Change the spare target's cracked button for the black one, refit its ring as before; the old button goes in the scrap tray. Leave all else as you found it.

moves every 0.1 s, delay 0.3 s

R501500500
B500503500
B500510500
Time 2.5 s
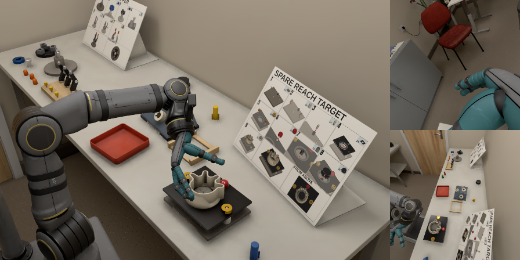C535 R507649416575538445433538436080t513490603i518589604m503590605e422622421

B500520500
B500531500
B500541500
B500550500
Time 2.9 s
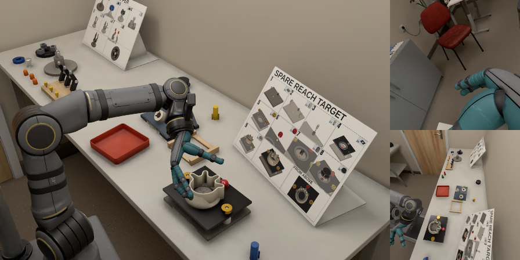C535 R506650416575538445433538436080t513490603i518589604m503590605e421622423

B500558500
B500565500
B500570500
B500573500
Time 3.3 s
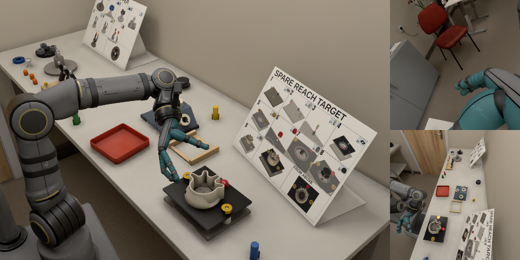C535 R499649429575538445433538436080t513490603i518589604m503590605e413622435

B500575500
B500576500
B500575500
B500571500
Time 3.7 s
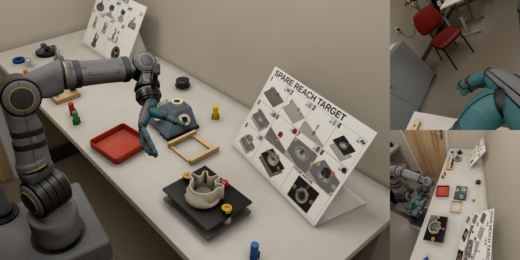C535 R483649456575537445433538436080t513490603i518589604m503590605e400622458

B500566500
B500560500
B500553500
B500545500
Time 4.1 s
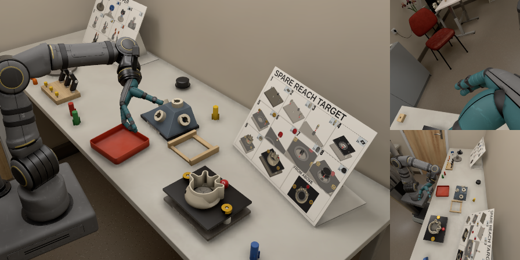C535 R468649481575537445434538436080t513490603i518589604m503590605e384622484

B500535500
B500525500
B500514500
hold
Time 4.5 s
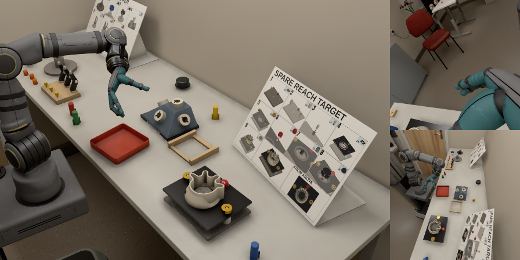C535 R457649498575537445434538436080t513490603i518589604m503590605e373622502

hold
hold
hold
hold
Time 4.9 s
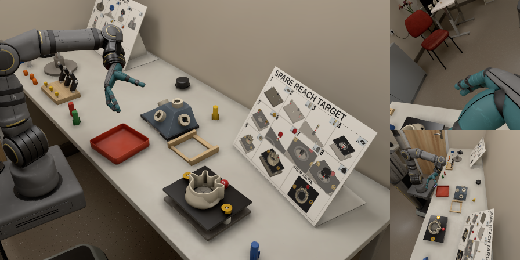C535 R455649503575537445433538436080t513490603i518589604m503590605e370622508

hold
R507503493497498499500
R514508486493495497500
R523513476489492495500
R529517470486489494500
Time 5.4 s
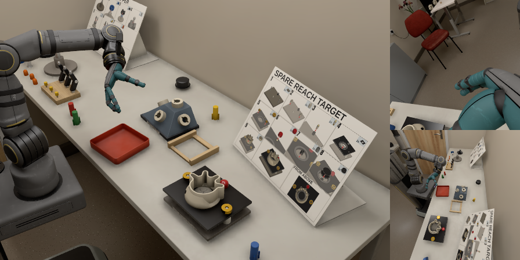C535 R455649503575537445434538436080t513490603i518589604m503590605e370622508

R532518466484487493500
R534519465484484494500
R532518466485482495500e498501504
R530517468486480497500e497501505
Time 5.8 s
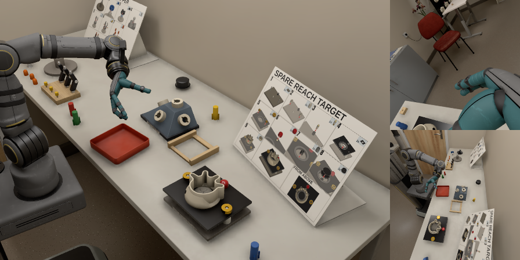C535 R460652498579530446438535429080t513490603i518589604m503590605e370622508

R527515469487479499500e496502507
R525513471488479501500e497501505
R524512473490478503500e497502504
R522511475491478504500e499501503
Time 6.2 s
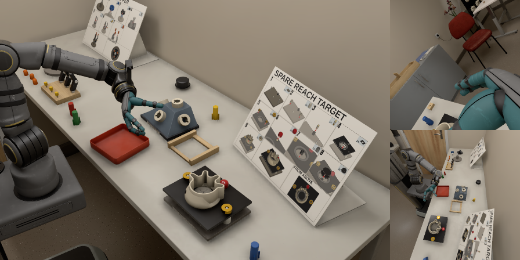C535 R472658485590515459457523413080t513490603i518589604m503590605e370622509

R521510477492478504500
R519510478492478505500
R518509479493478506500
R517509480493477507500
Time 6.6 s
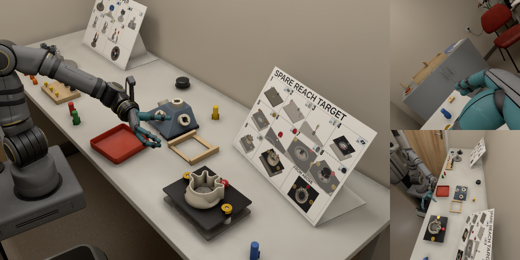C535 R480662477597513480479511403080t513490603i518589604m503590605e370622510

R516508481494478508500
R515507482494478508500
R515506483495478508500
R514506484495478508500
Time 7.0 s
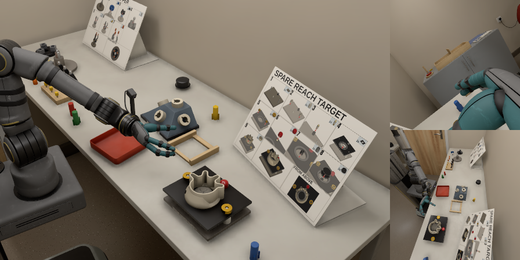C535 R486665471598518504503502400080t513490603i518589604m503590605e372621508

R514506483495478509500
R514506484494479509500
R515506484494479509500
R515507485494478509500
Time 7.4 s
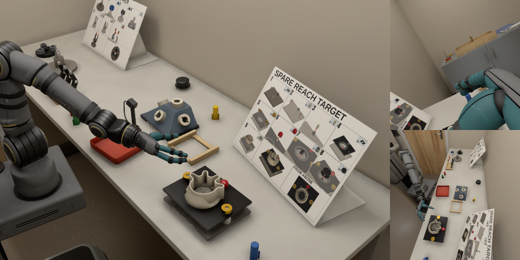C535 R491667466593527527528497404080t513490603i518589604m503590605e375620500

R515508485494478509500
R515509485494478510500
R515510485494478510500
R515511486494478509500
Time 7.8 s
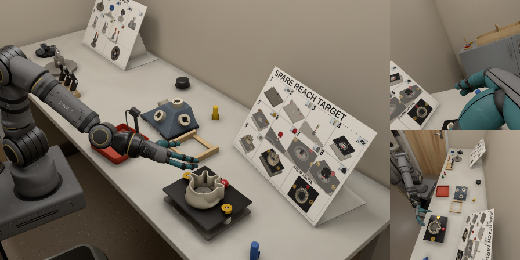C535 R495669462581538545551495414080t513490603i518589604m503590605e381620492

R514513486495479509500
R513516487495481508500
R510520491496485507500
R507523495497490504500
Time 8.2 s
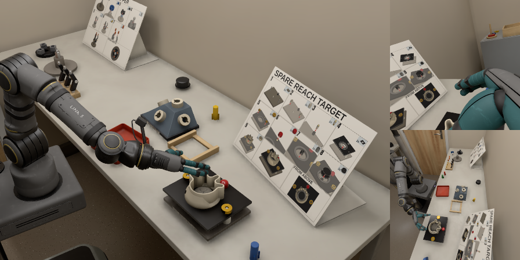C535 R500673457562549561571496430080t513490603i518589604m503590605e390622484

R503517498
hold
R501502500500500500500
hold
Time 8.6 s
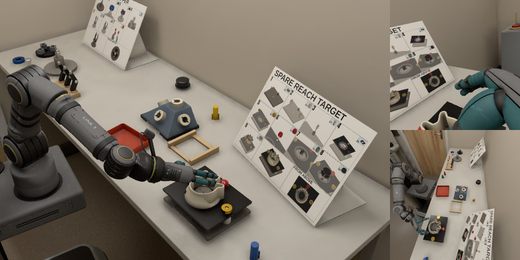C535 R503679454546557569583500445080t513490603i518589604m503590605e399627477

hold
hold
R502508503
R503517505
R505526508
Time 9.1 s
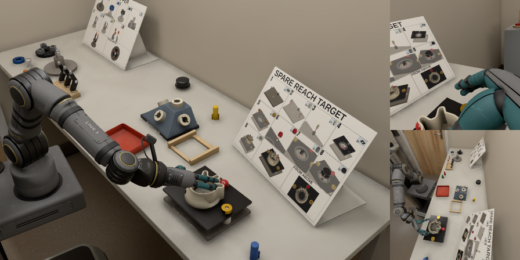C535 R503681454545557569584500446080t513490603i518589604m503590605e400628476

R505529508
R505526508
R504522507e506506492
R504516506
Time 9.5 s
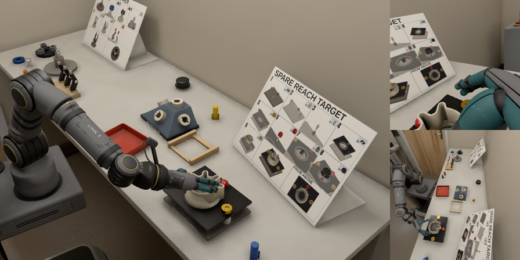C535 R504684454545557569584500446080t513490603i518589604m503590605e401628475

R502513504t500502501i500498501m500497500
R502509502t500508501i500492501m500492500
R501506502t500511501i500489501m500488500
Rt500512500i500488500m500488500
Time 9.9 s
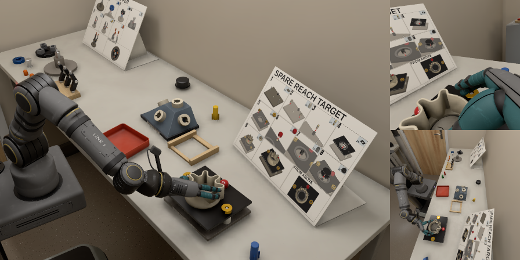C535 R505693457545557569584500446080t513490603i518589604m503590605e403630473

Rt499512502i500495501m500499500
Rt499529502i499484503m500495501
Rt500545497i499472502m500488500
Rt500546496i499470501m500487500
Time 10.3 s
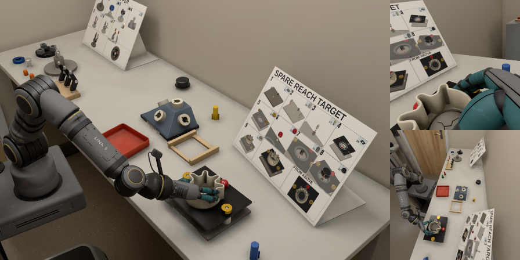C535 R506696458545557569584500446075t514494604i518582605m503581605e404631472

Rt500546493i499468499m500485499
R502499501
R502494501
R502488501t499545493
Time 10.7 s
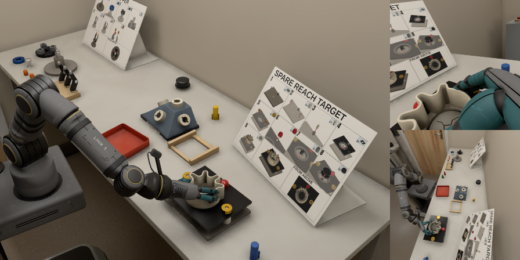C535 R505696458545557569584500445070t515499605i518582606m503581606e404631472

R502482500
R501478500
R501475500
R500478500
R500485500t505544494m501484499
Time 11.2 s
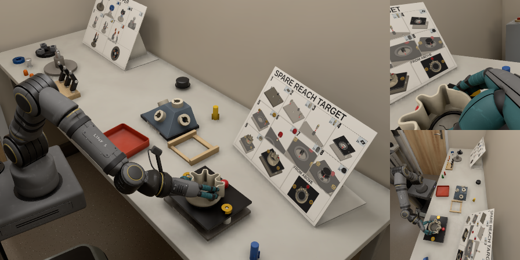C535 R505693458545557569584500446070t512499605i518582606m503581606e403630473

hold
hold
hold
R493498510500498500500
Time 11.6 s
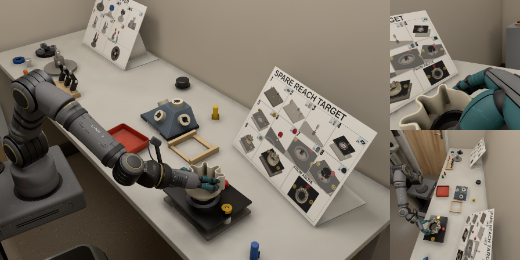C535 R506686458545557569584500446070t510499605i518582606m503582605e401628475

R485497521501496501500
R474496536501494501500
R466497546501493501500t505544493
R461498553501491501500
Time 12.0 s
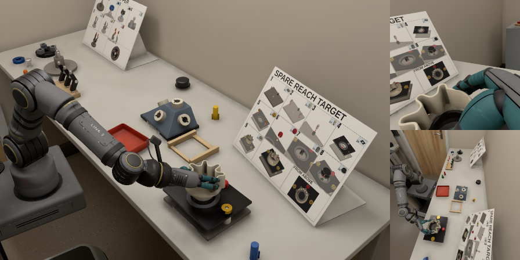C535 R505685458544557569584500446070t511499605i518582606m504582606e401628476

R459499556502491501500
R458500557502490502500
R459502557502490502500
R463510552502491502500
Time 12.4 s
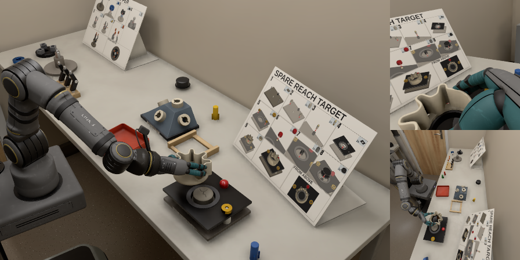C535 R495684471539557573588501452070t512499605i518582606m504582606e393623483

R468521544502492501500
R479535529
R488544516t505544493
R496544506
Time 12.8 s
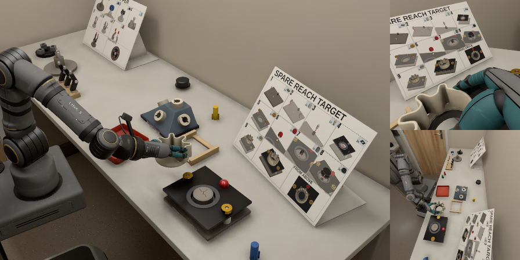C535 R482685490531555577592503461070t513499605i518582606m504582606e382620491

R499538502500499501500
R500528501
R500519500
R500510500
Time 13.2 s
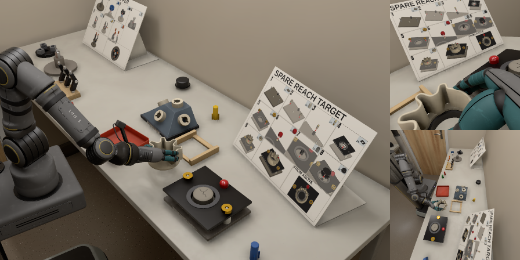C535 R476697498527555579594504465070t514499605i518582606m504582606e384621490

hold
R501501500
hold
hold
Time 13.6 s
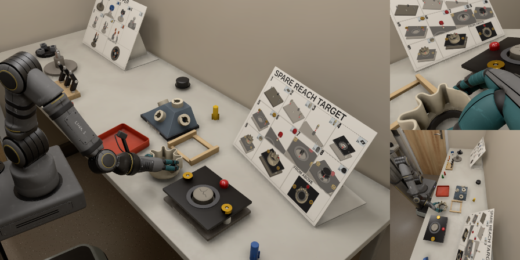C535 R476705498526555580594505466070t514499605i518582606m504581606e390622487

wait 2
R500500500t501534498i499476501m500488500
R500501500t500511501i499492501m500496500
Rt500499500i500501500m500501500
Rt500499500i500501500m500501500
R501500500t500499500i500502500m500502500
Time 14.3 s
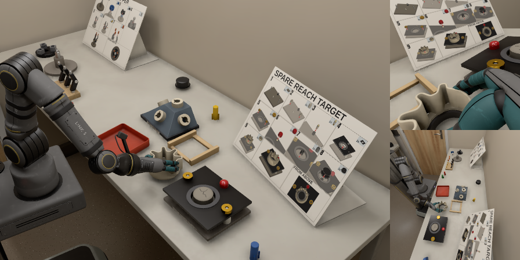C535 R476705498526555579594505466070t514499605i518582606m504582606e390622487

R501497499t500499500i500501500m500502500
R500488497t500495499i500503499m500506500
R499477493t500493499
R500467487500503500500t499495499i500503499
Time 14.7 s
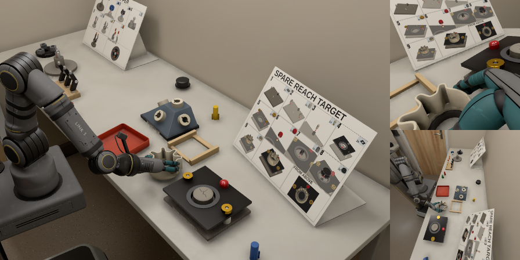C535 R476706498526555579594505466076t514496605i518585605m504584606e390622487

R504463481499506500500
R513471474498511500500
R522483469497516500500
R529494466497520501500
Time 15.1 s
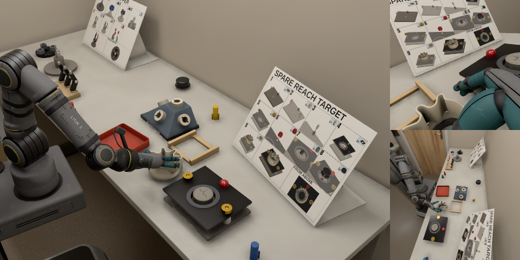C535 R475698495527555579593505465080t514490603i518586605m504589606e386621489

R531499465497522501500
R531500465497522501500
R531500465497522501500
R532499465497523500500
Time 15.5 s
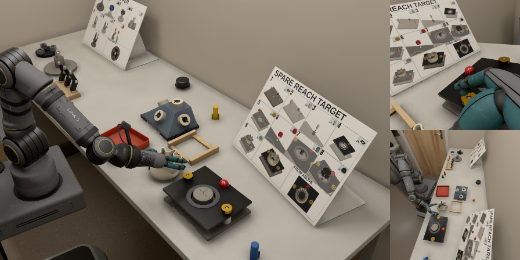C535 R483692485540557571586504449080t513490603i518589604m504589606e383620491

R532500465497523500500
R532502466497522500500
R530504467497520501500
R526507472497515501500
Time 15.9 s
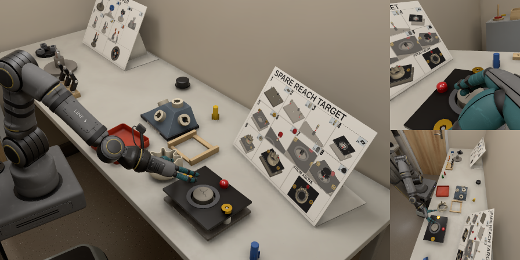C535 R493692473556559557570502429080t513490603i518589604m504589606e387621488

R520509478498511501500
R513507487
hold
R502501498
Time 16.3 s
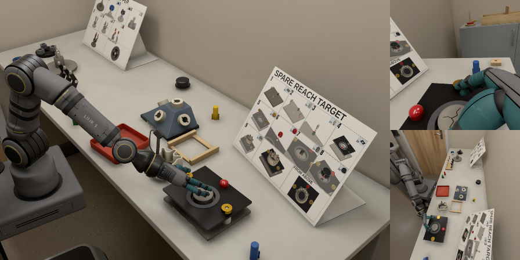C535 R503694462566561543554501416080t513490603i518589604m504589606e395623486

hold
hold
Ri499500500m500499500
Ri498500500m500485499
